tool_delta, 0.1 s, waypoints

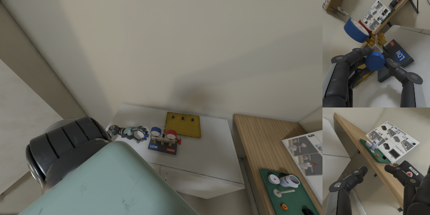R 334 617 -67, 86 0 52, 38 -68 -63, 34, tips 0 -27 145, 23 103 129, 0 25 146, -23 103 129. L -115 675 385, 98 -2 -19, -11 77 -63, 36, tips 0 25 145, 23 -17 145, 0 -29 147, -23 -17 145. Base. Head 41 46. Camera 758, 0 72 70, 100 0 0

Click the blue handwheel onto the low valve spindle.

R500500500500500499499t500500500i500501500m500500500r500500500 L500500503500500500485t500488496i500502499m500518495r500501499 B500500500 E500500
